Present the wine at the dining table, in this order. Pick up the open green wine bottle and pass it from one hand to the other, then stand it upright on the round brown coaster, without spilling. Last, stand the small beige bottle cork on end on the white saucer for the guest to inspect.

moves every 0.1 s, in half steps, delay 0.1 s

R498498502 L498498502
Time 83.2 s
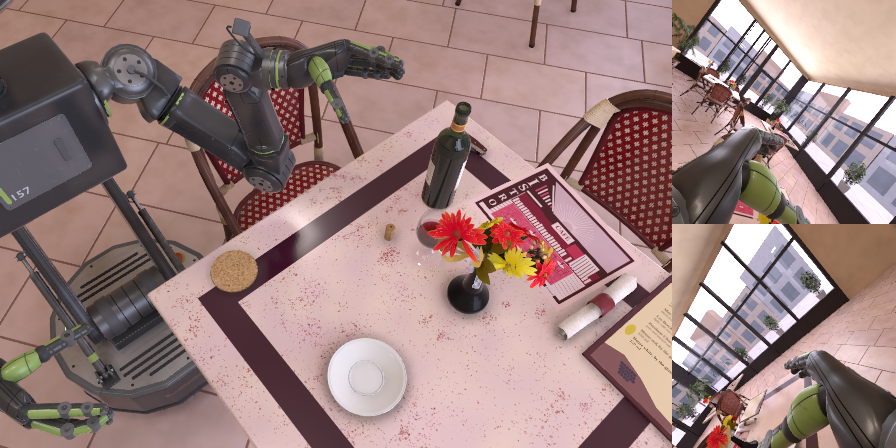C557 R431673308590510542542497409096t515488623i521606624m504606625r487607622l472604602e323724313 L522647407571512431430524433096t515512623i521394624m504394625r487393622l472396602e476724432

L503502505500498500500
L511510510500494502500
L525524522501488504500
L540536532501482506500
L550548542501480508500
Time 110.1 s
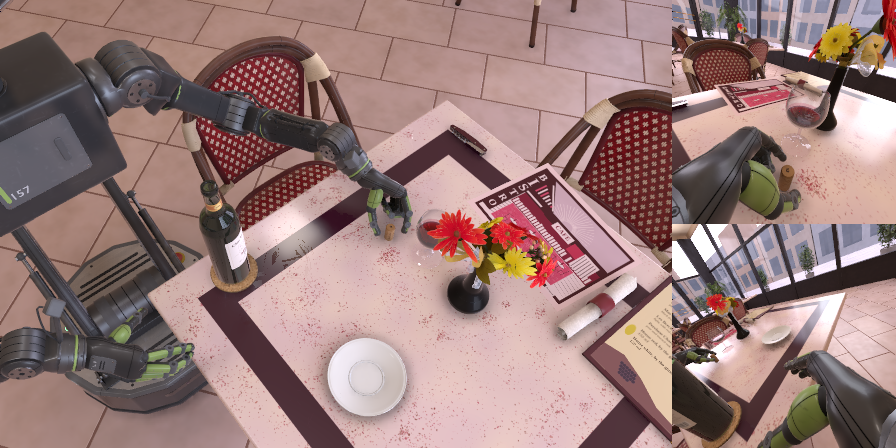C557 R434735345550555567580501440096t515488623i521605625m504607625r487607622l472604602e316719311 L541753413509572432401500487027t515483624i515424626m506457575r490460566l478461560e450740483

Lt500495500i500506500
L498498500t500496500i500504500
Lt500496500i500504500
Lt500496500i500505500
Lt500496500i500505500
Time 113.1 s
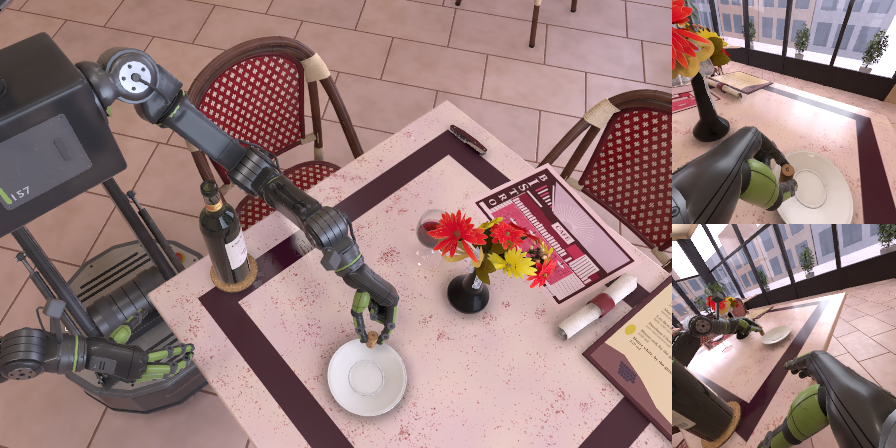C557 R434735345550555567580501440096t515488623i521605625m504607625r487607622l472604602e316719311 L528743343493573432401500511007t516469624i516440625m507455563r490457556l478459551e465737435

L496506457
L496506471500500500500
L496504483
hold
hold
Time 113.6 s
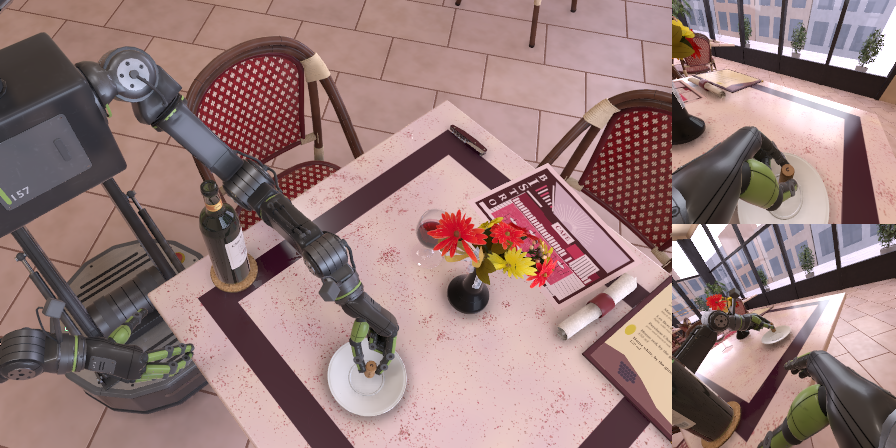C557 R434735345550555567580501440096t515488623i521605625m504607625r487607622l472604602e316719311 L527746333492573432401500512007t516469624i516440625m507455563r490457556l478459551e464735428

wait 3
L500498502
hold
L499498504
hold
hold
L496506499500500498500
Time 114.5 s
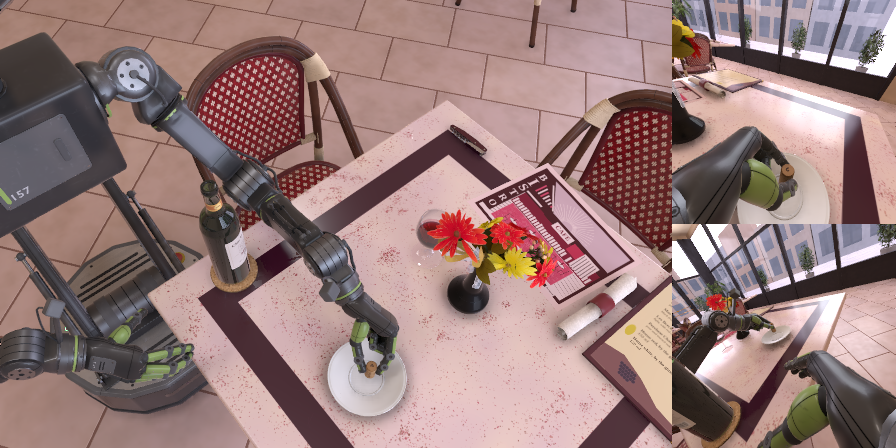C557 R434735345550555567580501440096t515488623i521605625m504607625r487607622l472604602e316719311 L528746334492573432401500512007t516469624i516440625m507455563r490457556l478459551e464735429

L494514499
L494520501
L496520501498500500500
L496516501
L498512502
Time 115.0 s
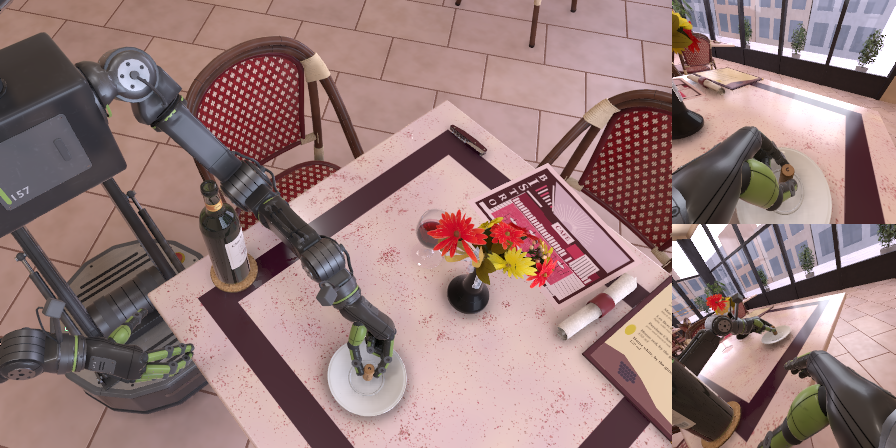C557 R434735345550555567580501440096t515488623i521605625m504607625r487607622l472604602e316719311 L527750333493573432401501512007t516469624i516440625m507455563r490457556l478459551e462737430

L500510502
L500508500
hold
L498502502
hold
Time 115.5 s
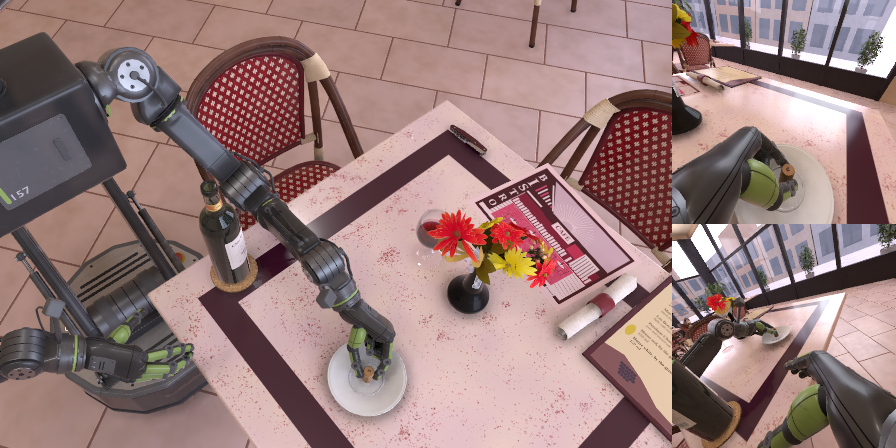C557 R433735345550555567580501440096t515488623i521605625m504607625r487607622l472604602e316719311 L527752333493572431401501512007t516469624i516440625m507455563r490457556l478459551e462738430

hold
Lt500494499i500505499
L498500502t499500500i500501500
L498498502t500502500i500498500
Lt500504500i500496500
L498496502t500510500i500489500m500500502r500501502l500501501e507496505
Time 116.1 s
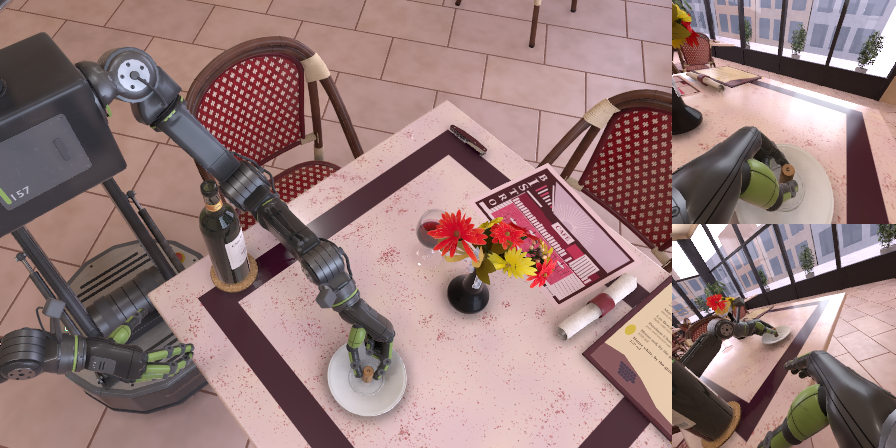C557 R434735345550555567580501440096t515488623i521605625m504607625r487607622l472604602e316719311 L527752333493572431401501512010t516472625i516438625m507455563r490457556l478459551e462738430

L500492502t499521500i499476500m500503504r500503503l500501503e507496505
L499484504t499530500i499468500m500501506r500502506l501502506
L499480506t500531499i500470499m500500506r500501504
L500468512t500522498i501480498m500500506
L501456518i501490498m500500505r500500502l500500502
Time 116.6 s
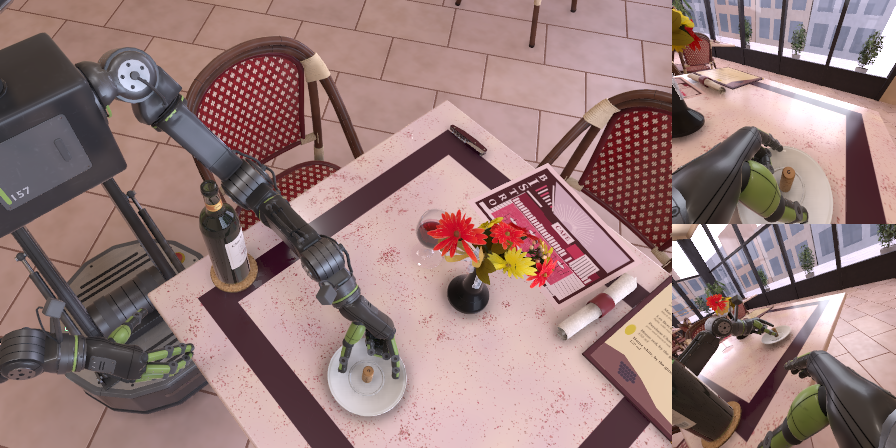C557 R434735345550555567580501440096t515488623i521605625m504607625r487607622l472604602e316719311 L527748335493573432401501512067t516509624i515398625m507456571r490459562l479461557e463737431

L502446527i500497499
L501440533r500500502l500500502
L502436539r500500502
L502436541m500500501r500500502l501500502
L503442537r500500502
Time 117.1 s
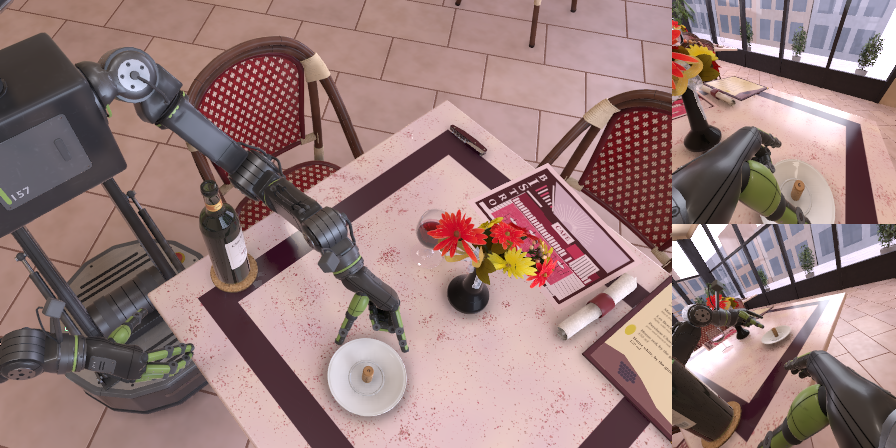C557 R434735345550555567580501440096t515488623i521605625m504607625r487607622l472604602e316719311 L528733344493572431401501511072t515513623i515395624m507456574r490460565l479461559e468734436

L501450533
L502462527
L499476518
L499488508
hold
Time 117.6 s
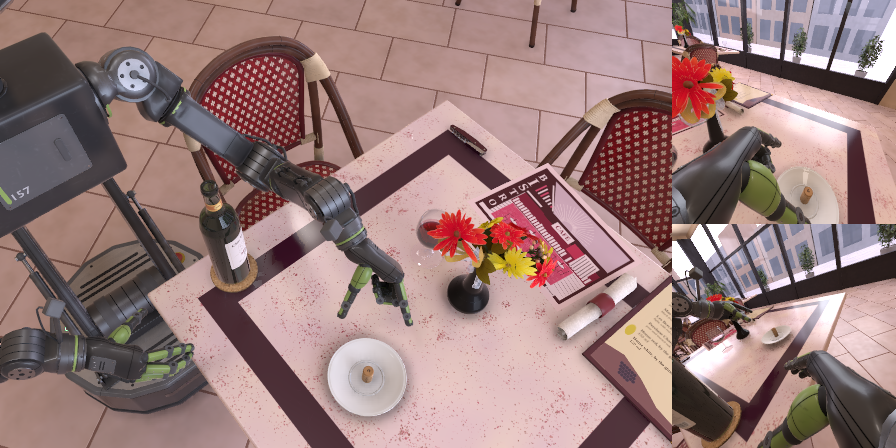C557 R434735345550555567580501440096t515488623i521605625m504607625r487607622l472604602e316719311 L528724350493572432401501512072t515513623i515395624m507457574r490460566l479461560e471732439

hold
hold
L498496502
hold
L500498502
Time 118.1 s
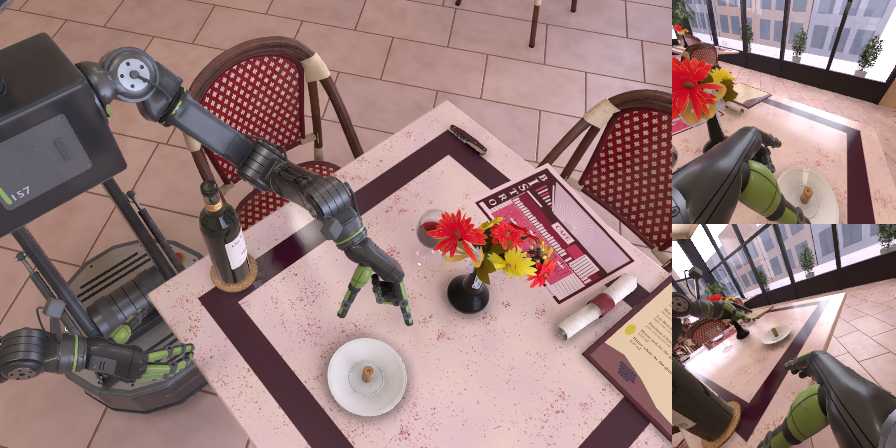C557 R434735345550555567580501440096t515488623i521605625m504607625r487607622l472604602e316719311 L528724350493572432401501512072t515513623i515395624m507457574r490459566l479461560e471732439

hold
hold
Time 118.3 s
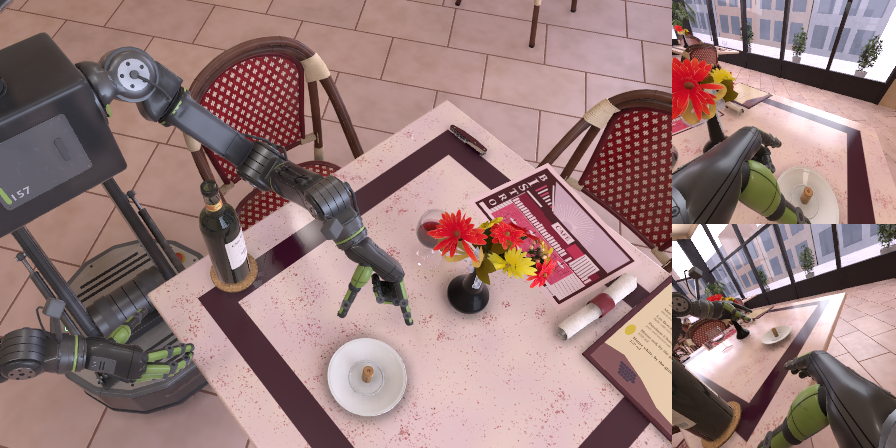C557 R434735345550555567580501440096t515488623i521605625m504607625r487607622l472604602e316719311 L529724350493572431401501512072t515513623i515395624m507457574r490459566l479461560e471732439

hold
hold
hold
hold
hold
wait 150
done
